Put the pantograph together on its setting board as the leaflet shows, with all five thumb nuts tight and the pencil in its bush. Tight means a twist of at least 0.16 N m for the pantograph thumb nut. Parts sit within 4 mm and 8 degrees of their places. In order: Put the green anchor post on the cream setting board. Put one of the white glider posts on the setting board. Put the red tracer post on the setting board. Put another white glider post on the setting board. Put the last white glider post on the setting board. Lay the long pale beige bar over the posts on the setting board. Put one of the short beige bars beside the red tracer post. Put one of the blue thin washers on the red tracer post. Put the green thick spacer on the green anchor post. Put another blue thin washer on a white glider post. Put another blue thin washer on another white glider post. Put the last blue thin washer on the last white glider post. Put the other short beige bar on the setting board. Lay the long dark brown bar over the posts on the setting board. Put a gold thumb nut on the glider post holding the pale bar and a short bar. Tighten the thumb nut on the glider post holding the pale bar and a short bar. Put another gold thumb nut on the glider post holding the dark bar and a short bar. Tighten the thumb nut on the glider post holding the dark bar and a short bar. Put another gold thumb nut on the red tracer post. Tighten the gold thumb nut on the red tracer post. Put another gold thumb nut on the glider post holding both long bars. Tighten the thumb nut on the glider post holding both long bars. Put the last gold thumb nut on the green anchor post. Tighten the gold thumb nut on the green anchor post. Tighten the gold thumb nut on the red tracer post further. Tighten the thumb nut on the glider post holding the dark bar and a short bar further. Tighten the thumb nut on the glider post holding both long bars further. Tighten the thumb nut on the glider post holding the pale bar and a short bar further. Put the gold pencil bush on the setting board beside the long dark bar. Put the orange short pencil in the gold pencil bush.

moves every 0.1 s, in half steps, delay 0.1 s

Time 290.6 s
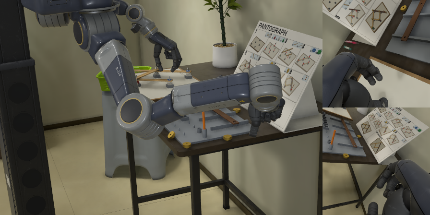C520 R549627557492595529532475591016t518525607i517568608m506543574r490540566l478539560e480609541 L497635737500600500402500521031t515476625i524431625m506430625r490460566l478461560e402553765

L551500410500474500500
L551498410500476498500
L554498408500476498500
L553498410500474498500e610528466
L553500412500474500500e613520452
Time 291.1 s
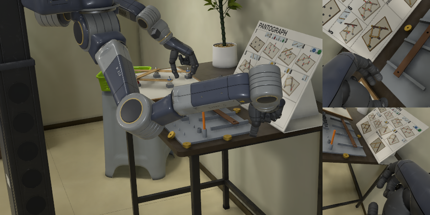C520 R549627557492595529532475591016t518525607i517568608m506543574r490540566l478539560e480609541 L512635712500600499400500499031t515476625i524431625m506430625r490460566l478461560e428558762

L551498410500476500500e608520443
L552498408500476500500e604516432
L551502410500476498500e598518423
L549506413500478498500e586522419
L540512426500480500500e569520423
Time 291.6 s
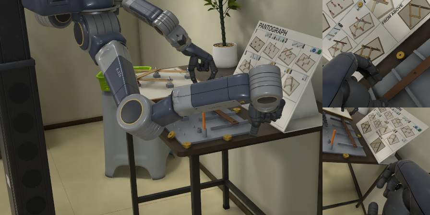C520 R549628557492595529532475591016t518525607i517568608m506543574r490540566l478539560e480609541 L526635690500600499402500478031t515476625i524431625m506430625r490460566l478461560e457563745

L529520444500484500500e551522436
L518524467500488498500e533520455
L507524483e517516473
L501518494500498500500
hold
